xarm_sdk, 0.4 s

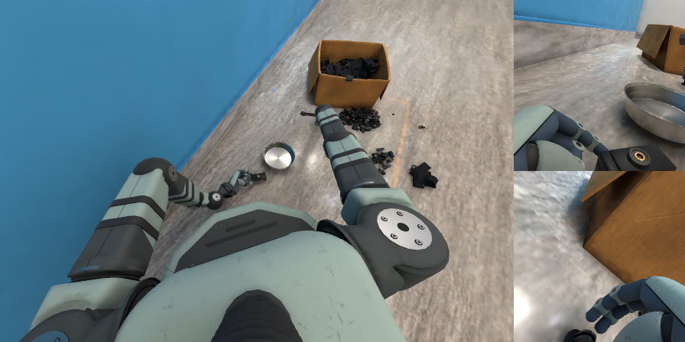R 639 -524 26, 7 -8 -100, 68 -73 10, 31, tips 12 17 105, 20 61 105, 5 60 105, -9 34 55. L 424 -91 24, -9 -87 -49, -100 10 0, 15, tips 12 -20 104, 12 -58 105, 5 -38 53, -9 -36 47. Head -17 63. Camera 113 -20 725, 43 -13 -89, -30 -96 0
right.set_servo_cartesian([638.7, -524.2, 25.8, 174.3, 0.2, 43.1])
right.set_gripper_position(323)
right.move_thumb(12.3, 17.5, 104.6)
right.move_index(19.7, 61.0, 105.1)
right.move_middle(5.1, 60.4, 105.0)
right.move_ring(-8.8, 34.2, 54.9)
left.set_servo_cartesian([423.7, -91.2, 24.3, 179.6, -60.9, -95.2])
left.set_gripper_position(159)
left.move_thumb(12.2, -20.4, 104.2)
left.move_index(12.1, -58.5, 104.9)
left.move_middle(5.3, -37.6, 52.8)
left.move_ring(-8.6, -36.1, 46.9)
head.move(-17.2, 63.0)

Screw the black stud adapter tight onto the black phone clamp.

right.set_servo_cartesian([638.7, -524.4, 25.0, 174.3, 0.2, 43.2])
right.set_gripper_position(219)
right.move_thumb(12.3, 23.5, 104.6)
right.move_index(19.7, 57.0, 105.1)
right.move_middle(5.1, 56.4, 105.0)
right.move_ring(-8.8, 34.2, 55.0)
left.set_servo_cartesian([423.8, -91.1, 24.2, 179.5, -60.9, -95.1])
left.set_gripper_position(0)
left.move_thumb(13.8, -44.4, 96.2)
left.move_index(16.2, -33.8, 95.9)
left.move_middle(5.3, -37.7, 52.7)
left.move_ring(-8.6, -36.2, 46.8)
